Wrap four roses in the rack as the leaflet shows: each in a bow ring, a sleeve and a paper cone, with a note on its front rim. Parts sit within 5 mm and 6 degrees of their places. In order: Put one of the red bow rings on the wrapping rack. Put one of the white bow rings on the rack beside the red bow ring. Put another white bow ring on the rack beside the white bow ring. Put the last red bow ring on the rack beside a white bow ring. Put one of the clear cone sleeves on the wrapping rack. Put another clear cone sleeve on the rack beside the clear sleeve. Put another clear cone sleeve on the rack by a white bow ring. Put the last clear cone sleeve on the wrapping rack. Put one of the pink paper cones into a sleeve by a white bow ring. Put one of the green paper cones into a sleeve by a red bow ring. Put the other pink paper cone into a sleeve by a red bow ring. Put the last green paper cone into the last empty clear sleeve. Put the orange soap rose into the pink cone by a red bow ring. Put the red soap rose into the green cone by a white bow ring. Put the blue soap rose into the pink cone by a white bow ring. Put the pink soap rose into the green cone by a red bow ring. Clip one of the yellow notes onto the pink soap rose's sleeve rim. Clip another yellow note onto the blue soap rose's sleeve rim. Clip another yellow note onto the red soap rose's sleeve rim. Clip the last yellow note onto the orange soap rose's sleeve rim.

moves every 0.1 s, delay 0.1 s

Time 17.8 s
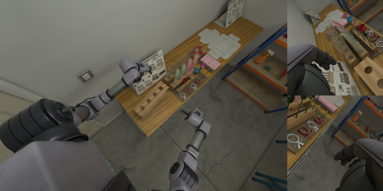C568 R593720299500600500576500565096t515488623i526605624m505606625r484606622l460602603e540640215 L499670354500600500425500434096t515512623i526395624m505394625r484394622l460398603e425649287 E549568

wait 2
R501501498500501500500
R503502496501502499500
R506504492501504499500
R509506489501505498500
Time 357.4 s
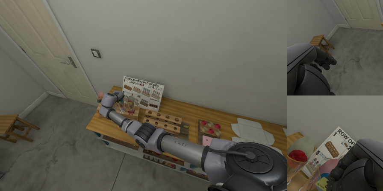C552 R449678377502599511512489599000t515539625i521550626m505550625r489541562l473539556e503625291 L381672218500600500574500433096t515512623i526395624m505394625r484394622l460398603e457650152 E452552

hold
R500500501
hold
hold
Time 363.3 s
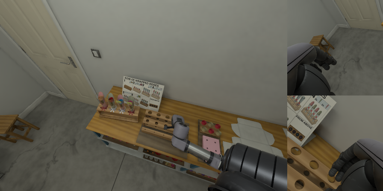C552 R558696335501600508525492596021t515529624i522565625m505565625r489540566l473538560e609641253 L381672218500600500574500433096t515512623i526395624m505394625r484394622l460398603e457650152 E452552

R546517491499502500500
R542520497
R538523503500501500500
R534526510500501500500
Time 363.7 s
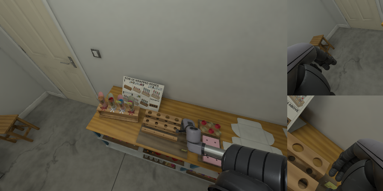C552 R577705332502600506528493596021t515529624i522565625m505565625r489540566l473538560e626625256 L381672218500600500574500433096t515512623i526395624m505394625r484394622l460398603e457650152 E452552

R528527516
R522527520500501500500
R520527522500502500500
R518526522
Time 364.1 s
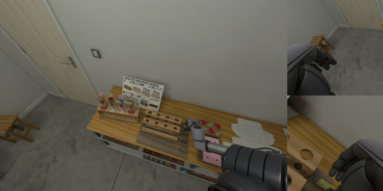C552 R589716339501600506529494595021t515529624i522565625m505565625r489540566l473538560e627624261 L381672218500600500574500433096t515512623i526395624m505394625r484394622l460398603e457650152 E452552

R517526522
R515525519
R512523515500501500500
R508520509
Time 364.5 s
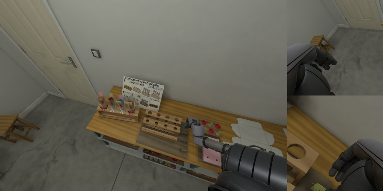C552 R596728347501600506530494595021t515529624i522565625m505565625r489540566l473538560e621630264 L381672218500600500574500433096t515512623i526395624m505394625r484394622l460398603e457650152 E452552

R504518504
R501514501
R501511500
R500509500
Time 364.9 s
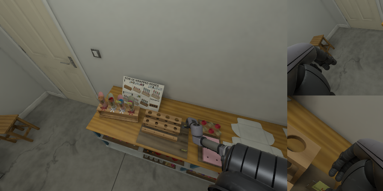C552 R597735349501600506531494595021t515529624i522565625m505565625r489540566l473538560e614636265 L381672218500600500574500433096t515512623i526395624m505394625r484394622l460398603e457650152 E452552

R500509499
R499505500
hold
hold
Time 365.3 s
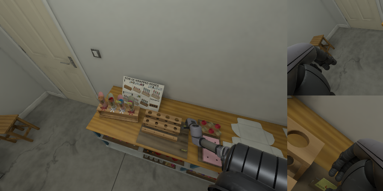C552 R597738349501600506531494595021t515529624i522565625m505565625r489540566l473538560e612638265 L381672218500600500574500433096t515512623i526395624m505394625r484394622l460398603e457650152 E452552

R500500500
Ri500498500m500498500
R500502499t500504501i499495500m500495500
R500503498i499495500m500495500
Rt500504500i499494500m500495500
Rt500506500i499494500m500495500
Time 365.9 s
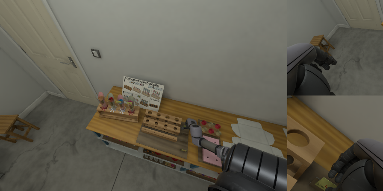C552 R597738349501600506531494595013t515532625i522560626m505560626r489540566l473538560e611639265 L381672218500600500574500433096t515512623i526395624m505394625r484394622l460398603e457650152 E452552

Ri499494500m500494500
Rt500505500i499494500m500494500
Rt500506500i500495500m500495500
Rt500506500
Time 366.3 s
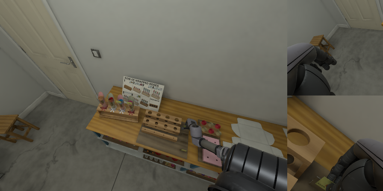C552 R597738349501600506531494595001t515537625i521554626m505554626r489540566l473538560e611639265 L381672218500600500574500433096t515512623i526395624m505394625r484394622l460398603e457650152 E452552

Rt501503499i500496499m500498499
Rt501504498i500496498m500498498r500500498l500500498
Rr500500497
Ri500498499l500500497
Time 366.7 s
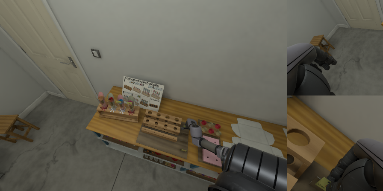C552 R597738349501600506531494595000t515538625i521551626m505552626r489540565l473538559e611639265 L381672218500600500574500433096t515512623i526395624m505394625r484394622l460398603e457650152 E452552

Rr500501498
hold
hold
hold
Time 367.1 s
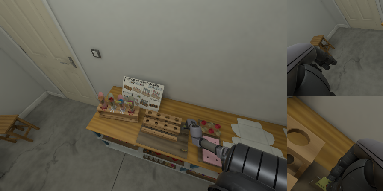C552 R597738349501600506531494595000t515539625i521552626m505552625r489541562l473538556e611639265 L381672218500600500574500433096t515512623i526395624m505394625r484394622l460398603e457650152 E452552

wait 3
R500497500
R500493500
R501491500
R500491500
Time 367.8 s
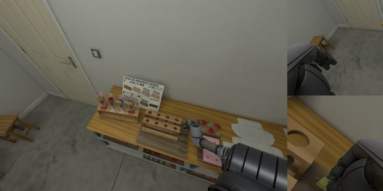C552 R597737349501600506531494595000t515539625i521552626m505552625r489541562l473538556e612638265 L381672218500600500574500433096t515512623i526395624m505394625r484394622l460398603e457650152 E452552

R500491500
R500490500
R500489499
R498486499
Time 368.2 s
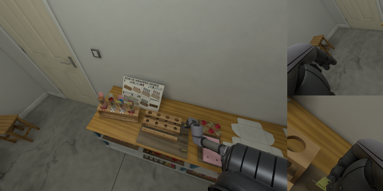C552 R597733349501600506531494595000t515539625i521552626m505552625r489541562l473538556e616635265 L381672218500600500574500433096t515512623i526395624m505394625r484394622l460398603e457650152 E452552

R494481496
R490476492
R487471489500499500500
R485468488
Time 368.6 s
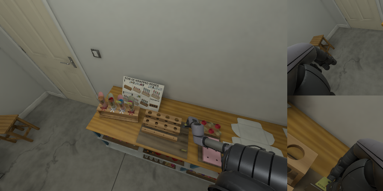C552 R595725347501600506531494595000t515539625i521552626m505552625r489541562l473538556e621630265 L381672218500600500574500433096t515512623i526395624m505394625r484394622l460398603e457650152 E452552

R483466488500499500500
R481467489500499500500
R476468491
R472470494500499500500
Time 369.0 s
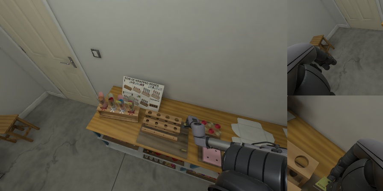C552 R588710342501600507529493595000t515539625i521552626m505552625r489541562l473538556e629620266 L381672218500600500574500433096t515512623i526395624m505394625r484394622l460398603e457650152 E452552

R465472498500498500500
R462475501500498500500
R458479504500498500500
R456483506500498500500m500499500r500500499l500501499
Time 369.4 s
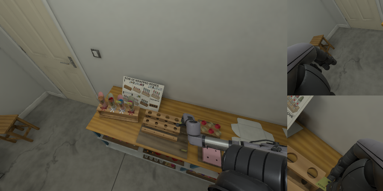C552 R572697341501600507527493596000t515539625i521552626m505552625r489541562l473538556e625625266 L381672218500600500574500433096t515512623i526395624m505394625r484394622l460398603e457650152 E452552

R453485508500498500500
R452486510
R451486510501498500500
R452486510
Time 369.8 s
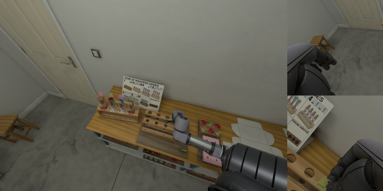C552 R554691344501600507525493597000t515539625i521552626m505552626r489541561l473539555e611639263 L381672218500600500574500433096t515512623i526395624m505394625r484394622l460398603e457650152 E452552

R453487510500498500500
R453486510
R453486510501498500500
R452487510
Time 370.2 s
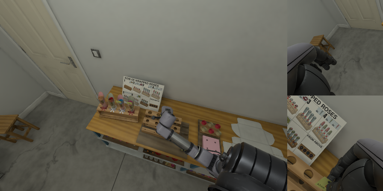C552 R534685348501600507522493597000t515539625i521552626m505552626r489541561l473539555e584653262 L381672218500600500574500433096t515512623i526395624m505394625r484394622l460398603e457650152 E452552

R452487510501499500500
R452486510501498500500
R453486510
R452486510500498500500
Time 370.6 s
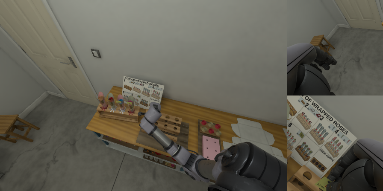C552 R513679353501600509520491598000t515539625i521552626m505552626r489541561l473539555e558656264 L381672218500600500574500433096t515512623i526395624m505394625r484394622l460398603e457651152 E452552

R451485510500498500500
R453486510501498501500
R454486510501498501500
R455487510
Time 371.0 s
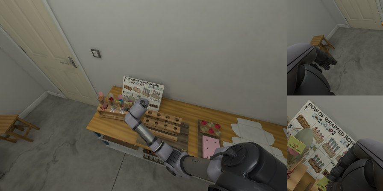C552 R492673357501600509517491598000t515539625i521552626m505552626r489541561l473539555e537653268 L381672218500600500574500433096t515512623i526395624m505394625r484394622l460398603e457651152 E452552

R457488509501499500500
R461490508501498500500
R467491506
R474493505
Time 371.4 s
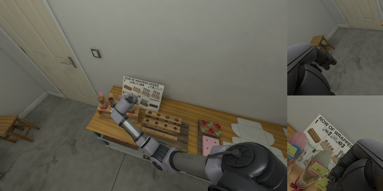C552 R472668362501600510514490598000t515539625i521552626m505552626r489541561l473539555e518644274 L381672218500600500574500433096t515512623i526395624m505394625r484394622l460398603e457650152 E452552

R482495504500499501500
R488496503
R494498502
hold
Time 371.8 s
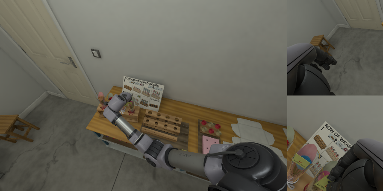C552 R465666363500600510514490599000t515539625i521552626m505552626r489541561l473539555e515641276 L381672218500600500574500433096t515512623i526395624m505394625r484394622l460398603e457650152 E452552

hold
hold
B504502500
B515508500
B529515500
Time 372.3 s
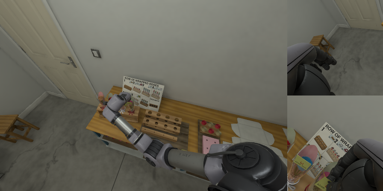C552 R464666364500600510514490599000t515539625i521552626m505552626r489541561l473539555e512641276 L380673218500600500574500433096t515512623i526395624m505394625r484394622l460398603e454650152 E452552

B540520499
B542520499
B536518499
B523512500
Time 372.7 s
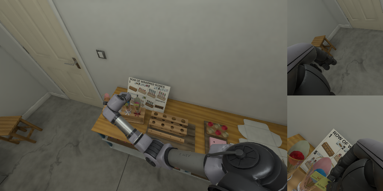C552 R462665365500600510513490599000t515539625i521552626m505552626r489541561l473539555e512640278 L379672220500600500574500433096t515512623i526395624m505394625r484394622l460398603e455650153 E452552

hold
Rt499504499m500498499
hold
hold
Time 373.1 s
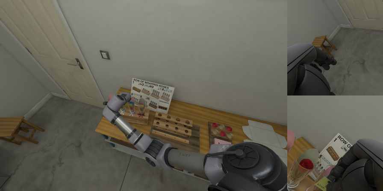C552 R467669361500600510512490599000t514539625i521552626m505552626r489541561l473539555e518644274 L386676214500600500575500434096t515512623i526395624m505394625r484394622l460398603e462654149 E452552

hold
hold
R498501501
R494501503
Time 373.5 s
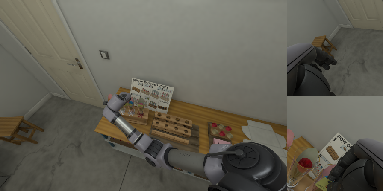C552 R466669361500600510512490599000t514539625i521552626m505552626r489541561l473539555e518644274 L385676214500600500575500434096t515512623i526395624m505394625r484394622l460398603e462654149 E452552

R491501506
R488502508
R485503510
R482504511t501504498
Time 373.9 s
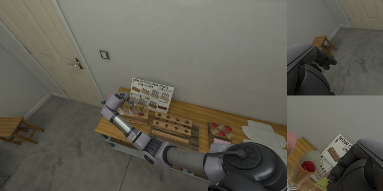C552 R463670363500600510512490599000t514539625i521552626m505552626r489541561l473539555e515642277 L385676214500600500575500434096t515512623i526395624m505394625r484394622l460398603e462654149 E452552

R482505512
R483505511
R486506510
R489507508
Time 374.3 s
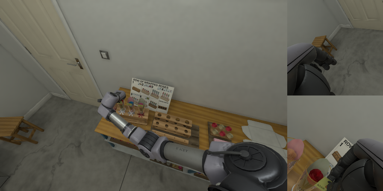C552 R455672368500600510512490599000t514539624i521552626m505552625r489541561l473539555e510636282 L385676214500600500575500434096t515512623i526395624m505394625r484394622l460398603e462654149 E452552

R492507506
R494504504
R497502502
hold
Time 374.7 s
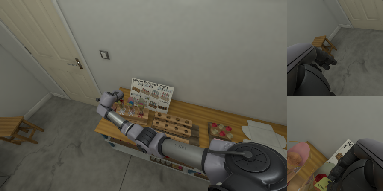C552 R451674371500600510512490599000t514539624i521552626m505552625r489541561l473539555e508632285 L385676214500600500575500434096t515512623i526395624m505394625r484394622l460398603e462654149 E452552

hold
hold
R500500500501500500500
R500501500
R500501499502501499500
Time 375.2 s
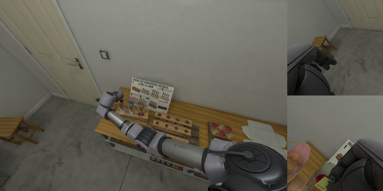C552 R451674371500599510512490599000t514539624i521552626m505552625r489541561l473539555e508631285 L385676214500600500575500434096t515512623i526395624m505394625r484394622l460398603e462654149 E452552

R499501500502501499500
R499501500502501499500
R499501500502501499500
R499501499502501499500
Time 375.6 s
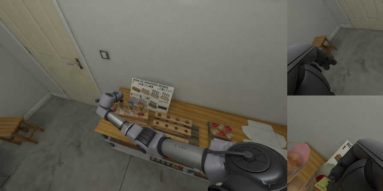C552 R451675371501599513513487598000t514539624i521552626m505552625r489541561l473539555e507631285 L385676214500600500575500434096t515512623i526395624m505394625r484394622l460398603e462654149 E452552

R499501499502501499500
R500501500502501499500
R500501500502501499500
R500501500502501499500
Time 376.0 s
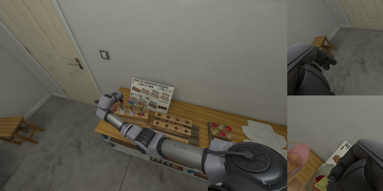C552 R451675371503599516514484598000t514539624i521552626m505552625r489541561l473539555e507631284 L385676214500600500575500434096t515512623i526395624m505394625r484394622l460398603e462654149 E452552

R499501500502501500500
R499501500502501500500
R500502500502500499500t501503499
R500502500502500499500
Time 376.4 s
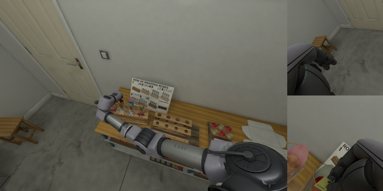C552 R451676371504598519516481597000t514539624i521552626m505552625r489541561l473539555e506631284 L385676214500600500575500434096t515512623i526395624m505394625r484394622l460398603e462654149 E452552

R500502501
R500503501
R500503501
R501503501
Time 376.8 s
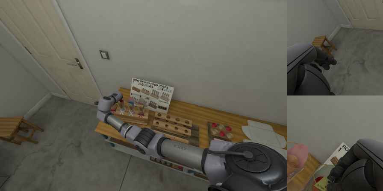C552 R451677371504598521516479597000t515538624i521552626m505552625r489541561l473539555e506631284 L385676214500600500575500434096t515512623i526395624m505394625r484394622l460398603e462654149 E452552

R500503501
R500504501
R500504500
R500504500
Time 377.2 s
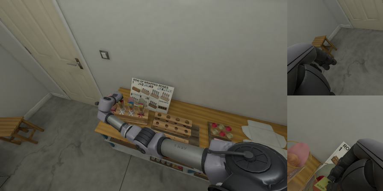C552 R451678372504598520516479597000t515538624i521552626m505552625r489541561l473539555e506631284 L385676214500600500575500434096t515512623i526395624m505394625r484394622l460398603e462654149 E452552

R500504501
R500503501
R501503501
R501504501
